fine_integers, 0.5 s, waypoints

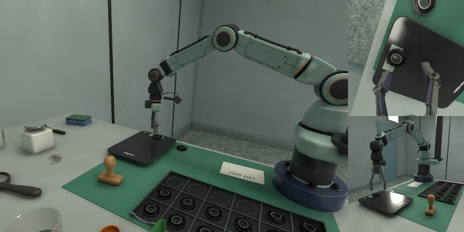R 509 -17 63, 0 0 -100, -65 76 0, 54. Camera 142 593 338, 41 -86 -30, -89 -44 6
50888,-1716,6340,-10860,29461,12,5398

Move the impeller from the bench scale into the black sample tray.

50708,-3918,6150,-10878,29467,14,5399
